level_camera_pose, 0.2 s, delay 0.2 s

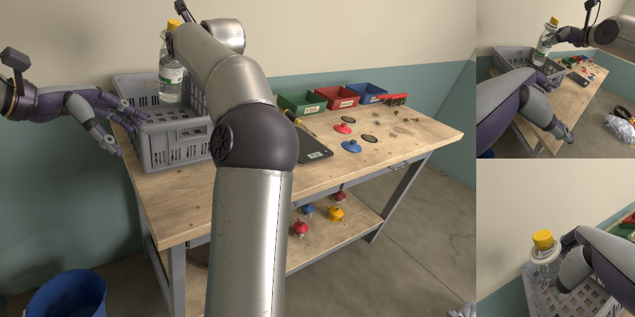R -144 208 726, -74 55 38, 36 -14 92, 54, tips 17 10 137, 25 80 138, 6 82 138, -14 76 134. L -179 280 440, 78 62 -2, -3 1 -100, 104, tips 17 9 137, 28 -111 139, 6 -112 138, -17 -112 134. Camera 535, 7 58 81, 99 -11 0
R464552431426555538536486592054t500500500i500500500m500500500r500500500 L455570360578562498497501400104t500500500i500500500m500500500r500500500

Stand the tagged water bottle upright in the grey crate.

R455565440429559538539489591039t503532495i498481495m500489497r500497499 L455570360579562498497501400103t500499500
